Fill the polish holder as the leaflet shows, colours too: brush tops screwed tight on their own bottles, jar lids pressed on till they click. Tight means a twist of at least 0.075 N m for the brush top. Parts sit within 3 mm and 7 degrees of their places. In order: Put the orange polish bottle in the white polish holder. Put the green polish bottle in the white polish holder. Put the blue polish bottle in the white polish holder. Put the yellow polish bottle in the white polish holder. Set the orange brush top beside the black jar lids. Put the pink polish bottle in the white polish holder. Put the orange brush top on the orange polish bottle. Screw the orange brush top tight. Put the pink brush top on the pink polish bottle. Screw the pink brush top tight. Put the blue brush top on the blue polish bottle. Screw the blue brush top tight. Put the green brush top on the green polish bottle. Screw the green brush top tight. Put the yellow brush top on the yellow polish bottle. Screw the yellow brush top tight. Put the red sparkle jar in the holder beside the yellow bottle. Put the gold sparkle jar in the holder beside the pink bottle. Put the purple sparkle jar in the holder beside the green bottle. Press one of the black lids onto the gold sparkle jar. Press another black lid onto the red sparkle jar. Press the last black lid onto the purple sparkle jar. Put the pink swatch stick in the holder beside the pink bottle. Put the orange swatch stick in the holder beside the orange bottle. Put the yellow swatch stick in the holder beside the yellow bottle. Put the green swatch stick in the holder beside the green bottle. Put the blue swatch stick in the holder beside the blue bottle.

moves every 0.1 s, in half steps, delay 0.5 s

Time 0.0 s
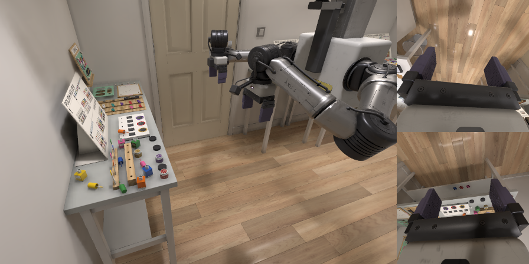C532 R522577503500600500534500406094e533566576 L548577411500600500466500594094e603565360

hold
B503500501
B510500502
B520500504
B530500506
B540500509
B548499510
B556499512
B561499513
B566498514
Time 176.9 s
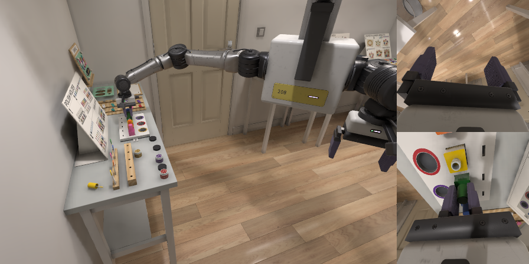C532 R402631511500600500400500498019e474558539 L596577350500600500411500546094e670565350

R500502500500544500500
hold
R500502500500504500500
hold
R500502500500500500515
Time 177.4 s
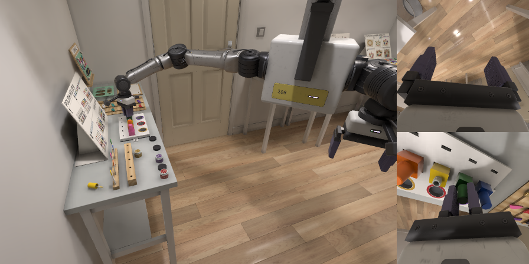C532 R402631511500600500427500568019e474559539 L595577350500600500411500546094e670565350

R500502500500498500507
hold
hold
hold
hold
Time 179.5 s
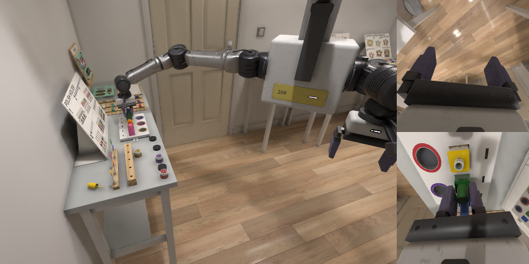C532 R402632511500600500428500430026e474558538 L596577350500600500411500546094e670565350

R500500500500382500500
R500500500500382500500
R500500500500384500500
R500500500500384500500
R500500500500382500500e502508501 Le499500502
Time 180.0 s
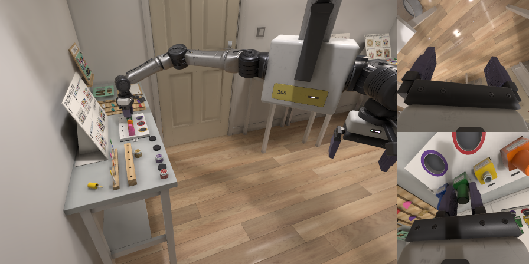C532 R402632511500600500516500401026e474558538 L596577350500600500411500546094e670565350

R500500500500382500500
R500500500500382500500
R499500502500388500500
R500500500500394500500
R500500500500410500500
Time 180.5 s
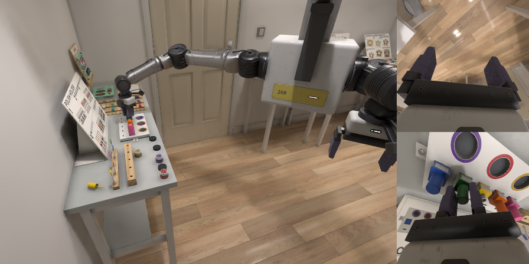C532 R402632511500600500597500476026e474558539 L596577350500600500411500546094e670565350

R500500500500430500486
R500500500500456500500
R500500500500480500500
hold
hold
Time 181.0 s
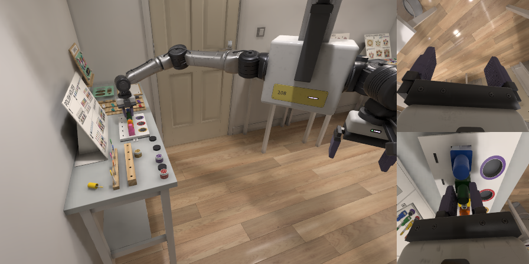C532 R402632511500600500579500562026e474559539 L596577350500600500411500546094e670565350

hold
hold
R500500500500514500492
R500500500500536500500
R500500500500562500500
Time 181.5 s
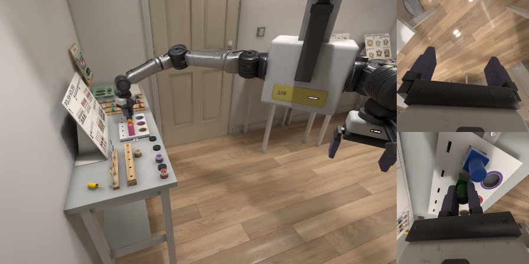C532 R402632511500600500559500581019e474559539 L596577350500600500411500546094e670565350

R500500500500582500500
R500500500500598500500
R500500500500610500500
R500500500500616500500
R500500500500618500500
R500500500500618500500
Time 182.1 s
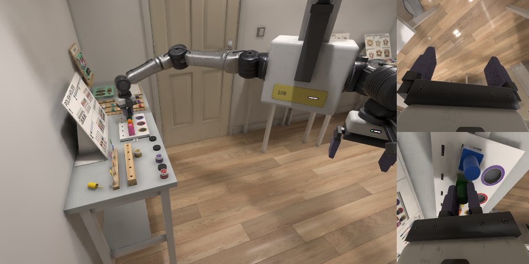C532 R402632511500600500582500558019e474558539 L596577350500600500411500546094e670565350

R500500500500618500500
R500500500500618500500
R500500500500618500500
R500500500498618499500
R499500502498618499500
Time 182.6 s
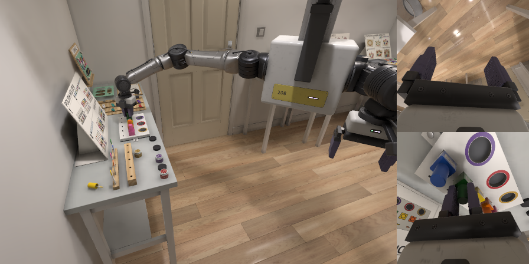C532 R402632511500600500592500461019e474558539 L596577350500600500411500546094e670565350

R500500500500618500500
R500500500500616500500
R500500500500618500500
R500500500500618500500
R500500500500618500500
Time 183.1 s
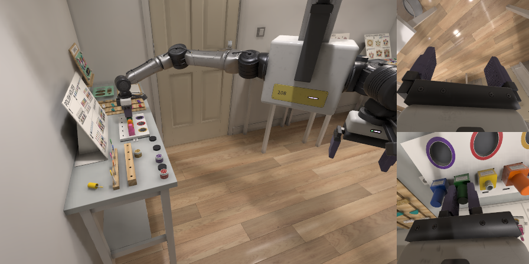C532 R402632511500600499499499400019e474558538 L596577350500600500411500546094e670565350

R500500500500618500500
R500500500500618500500
R500500500500618500500
R500500500500614500500
R500500500500606500500
